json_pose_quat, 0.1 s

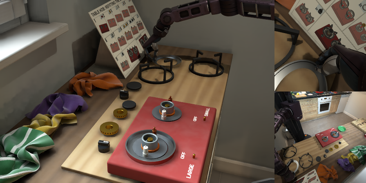R 469 -586 25, -20 10 -97, 86 -45 -22, 0, tips 13 33 104, 19 43 105, 7 43 105, -8 33 49, -18 33 45. Base. Camera 892 656 586, -24 -84 -49, -96 27 0
{"arm": {"position": [0.469, -0.586, 0.025], "rotation": [0.096, -0.851, -0.513, 0.058], "gripper": 0.000, "thumb": [0.013, 0.033, 0.104], "index": [0.019, 0.043, 0.105], "middle": [0.007, 0.043, 0.105], "ring": [-0.008, 0.033, 0.049], "little": [-0.018, 0.033, 0.045]}, "base": [0.000, 0.000, 0.000]}

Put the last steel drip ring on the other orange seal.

{"arm": {"position": [0.468, -0.586, 0.028], "rotation": [0.097, -0.851, -0.513, 0.058], "thumb": [0.016, 0.056, 0.092], "index": [0.017, 0.032, 0.100], "middle": [0.004, 0.033, 0.099], "ring": [-0.008, 0.034, 0.048], "little": [-0.018, 0.034, 0.044]}}
